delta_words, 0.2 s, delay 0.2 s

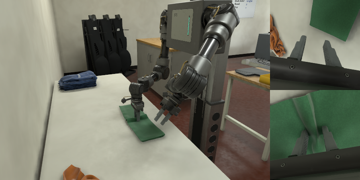R 0 627 1093, 0 100 0, -33 0 94, 33. L 122 535 899, -61 76 -21, 72 65 25, 40. Base. Camera 1446, -1 36 93, 100 2 0

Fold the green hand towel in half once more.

R down 3 away 1 close 16 L right 0 B500500500
